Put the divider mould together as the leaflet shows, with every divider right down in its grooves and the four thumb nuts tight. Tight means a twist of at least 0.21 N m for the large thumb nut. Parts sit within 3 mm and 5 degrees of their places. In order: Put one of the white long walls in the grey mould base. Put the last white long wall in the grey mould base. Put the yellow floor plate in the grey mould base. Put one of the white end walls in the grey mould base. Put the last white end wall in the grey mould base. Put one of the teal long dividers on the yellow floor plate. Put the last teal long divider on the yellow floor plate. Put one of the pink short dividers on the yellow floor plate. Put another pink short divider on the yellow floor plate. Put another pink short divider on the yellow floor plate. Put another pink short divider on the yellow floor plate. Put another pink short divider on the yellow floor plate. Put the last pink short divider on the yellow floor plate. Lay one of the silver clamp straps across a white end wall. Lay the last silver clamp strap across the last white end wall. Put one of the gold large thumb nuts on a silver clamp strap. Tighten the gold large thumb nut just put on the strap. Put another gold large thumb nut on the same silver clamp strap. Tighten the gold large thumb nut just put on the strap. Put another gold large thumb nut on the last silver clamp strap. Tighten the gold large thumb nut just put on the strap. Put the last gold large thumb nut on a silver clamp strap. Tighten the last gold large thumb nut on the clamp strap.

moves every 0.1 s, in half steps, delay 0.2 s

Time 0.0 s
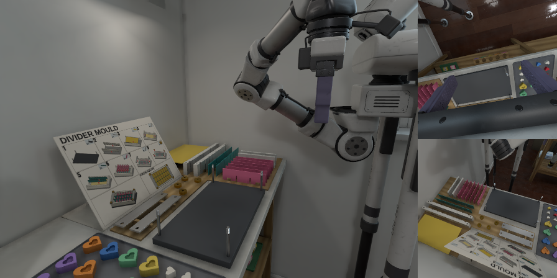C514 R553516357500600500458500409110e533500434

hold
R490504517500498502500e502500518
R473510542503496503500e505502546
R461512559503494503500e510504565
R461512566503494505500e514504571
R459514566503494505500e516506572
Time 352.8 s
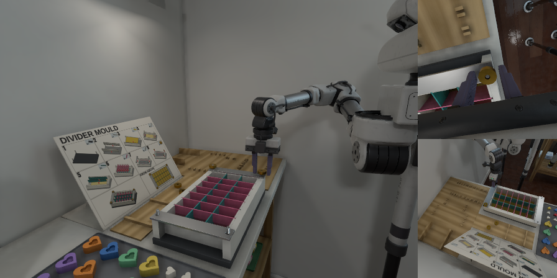C514 R545578440500600500597500474038e627516479

R500500500500392500500
R500500500500392500500
R500500500502392501500e489548513
R500500500500392502500
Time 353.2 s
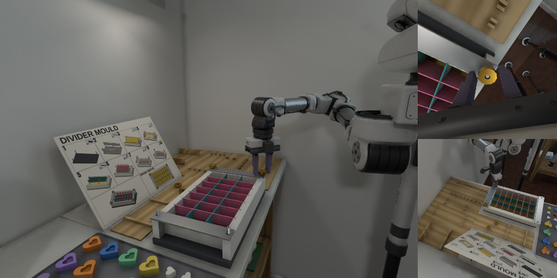C514 R545578440500600500587500549038e625525482

R500500500500392500500
R500500500500392500500e495516503
R500500500502392500500e498502500
R502500500502392500500
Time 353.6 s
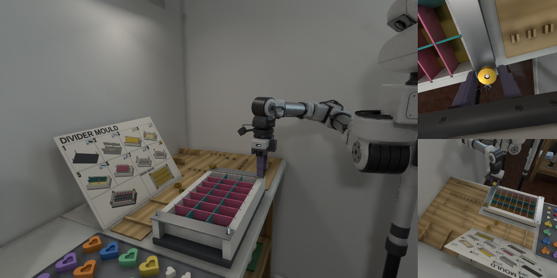C514 R545578440499600500529500596038e623533484

R500500500500392500500e502498500
R500500500500392500500
R502498500500392500500e504490499
R501500498500392500500e502494500
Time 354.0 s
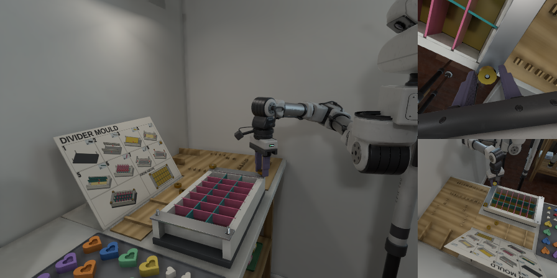C514 R545578440499600500446499584038e623533484

R500500500500392500500
R500502500500392500500e500500498
R499500502500392500500e500498498
R499500502500392500500e501492498
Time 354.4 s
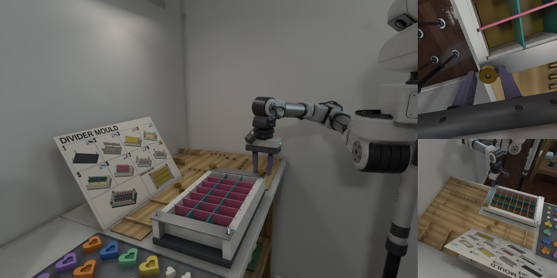C514 R545578439499600499405500531038e623534484

R500500500500392500500e502498500
R502502500500392500500
R502500500500392500500e502498500
R500500500500392500500e500496500
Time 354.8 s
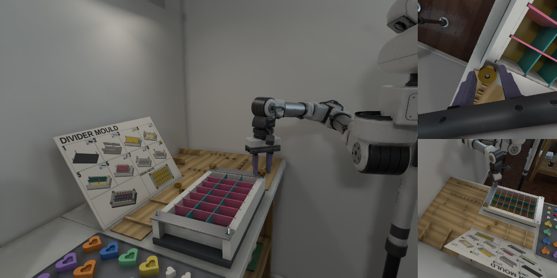C514 R545578439500600499410499457038e623534484

R500498500500392500500e500500500
R500500500500392500500e502500500
R500500502500392500500
R500498502500396500500e493520504
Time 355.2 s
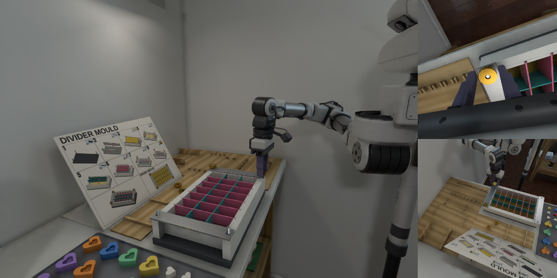C514 R545578439500600499466499406038e623534484

R500500500500416500500
R500500500502438501500
R500500500500466502500
R500500500500488500500
